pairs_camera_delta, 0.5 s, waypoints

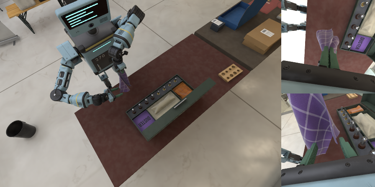R -187 -19 1169, 76 -34 55, 61 69 -41, 60. L -146 -174 1052, 9 45 89, 60 68 -41, 2. Base. Camera 2036, -9 -45 -89

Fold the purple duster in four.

R: position x=+1 y=+0 z=-2 rotation rx=-0.1 ry=-0.1 rz=+0.0 | L: rotation rx=+0.0 ry=+0.0 rz=+0.1 grip=-2 | base forward=+0 left=+0 turn_left=+0.0
